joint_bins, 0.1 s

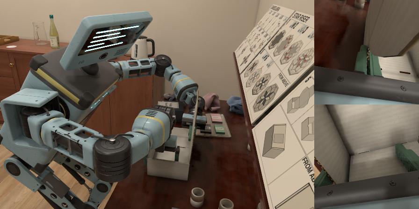R joints 126 27 -93 109 89 -92 -10, 472 -96 35, 1 -8 -100, 100 3 1, 110. L joints 132 41 -121 88 2 42 -104, 574 83 59, 0 -93 -37, -100 -1 2, 3. Torso joints 276. Base. Camera 609 -874 669, -18 88 -43, 98 22 4

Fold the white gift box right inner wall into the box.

127 129 128 129 127 128 127 254 128 128 128 128 128 128 128 0 128 128 128 128
